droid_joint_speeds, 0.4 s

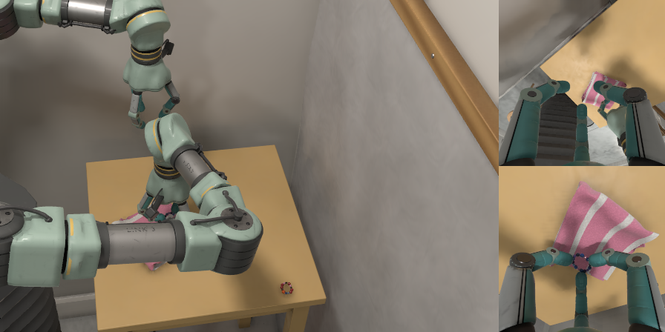R joints 72 44 -84 109 -139 107 135, 462 -216 50, 0 -1 -100, 26 97 -1, 27, tips 0 -23 132, 17 10 132, -19 10 133. L joints 101 -7 -100 56 -108 106 -23, 558 -83 207, -1 1 -100, 63 -78 -1, 42, tips 0 29 147, 25 -15 146, -25 -14 147. Torso joints 306. Camera -313 -823 1204, 62 34 -71, 54 -84 7

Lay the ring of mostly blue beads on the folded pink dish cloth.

[-0.20, -0.08, -0.04, 0.01, -0.15, -0.11, 0.16, 0.91, 0.000, 0.000, 0.000, 0.000, 0.000, 0.000, 0.000, 0.000, 0.000, 0.00, 0.00, 0.00, 0.00, 0.00, 0.00, 0.00, 0.70, 0.000, 0.000, 0.000, 0.000, 0.000, 0.000, 0.000, 0.000, 0.000, 0.000]
